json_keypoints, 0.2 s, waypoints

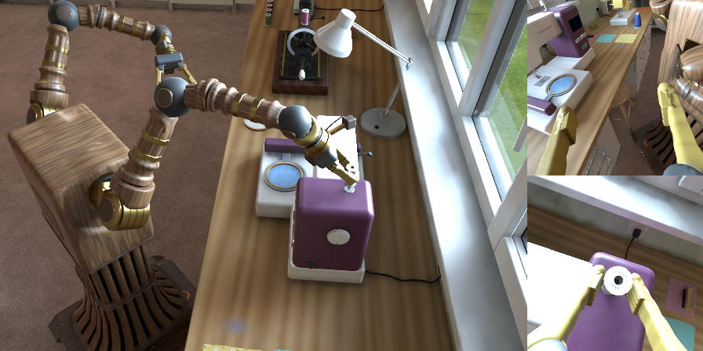R 471 -597 1140, 51 -42 -75, -64 -77 -1, 27. L 406 69 1058, -32 -86 -39, -95 31 8, 100. Camera -212 -1086 1954, 45 54 -71, 76 -65 0
{"right": {"points": [409.5, -547.0, 1230.2, 485.8, -579.1, 1140.2, 456.2, -615.0, 1140.0]}, "left": {"points": [443.7, 172.9, 1104.6, 348.8, 87.8, 1062.7, 462.4, 50.7, 1052.5]}}

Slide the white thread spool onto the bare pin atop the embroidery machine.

{"right": {"points": [409.2, -547.7, 1216.3, 480.4, -585.5, 1126.2, 461.8, -608.6, 1126.0]}, "left": {"points": [443.5, 173.0, 1105.5, 348.7, 87.9, 1063.5, 462.4, 50.8, 1053.4]}}
